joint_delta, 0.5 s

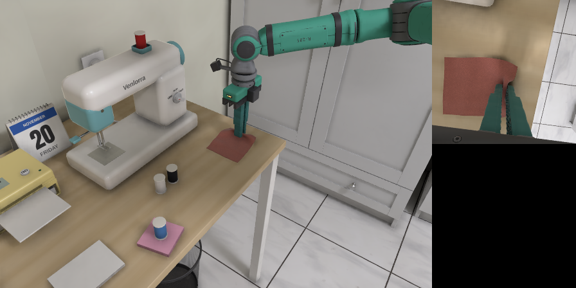R joints 27 76 -105 102 -107 79 -146, 564 205 18, 0 0 -100, 70 -71 0, 8. Camera -254 407 634, 77 -12 -62, -15 -99 1

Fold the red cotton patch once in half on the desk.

R502551559548559552525499
